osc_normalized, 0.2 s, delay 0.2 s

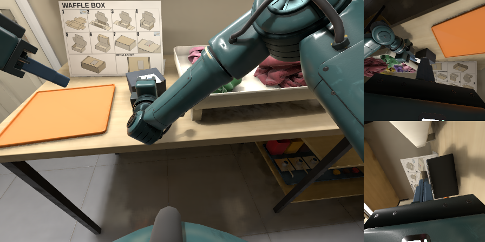R 574 59 91, 100 2 -3, -3 -1 -100, 0. L 408 206 194, 52 -33 -79, 53 85 0, 0. Base. Head -4 42. Camera 113 -6 339, 74 -5 -67, -7 -100 0

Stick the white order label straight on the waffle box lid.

[-0.020, -0.012, 0.033, 0.000, 0.000, 0.000, 1.00, 0.000, 0.000, 0.000, 0.000, 0.000, 0.000, 1.00, 0.000, 0.000, 0.000, 0.000, 0.000]
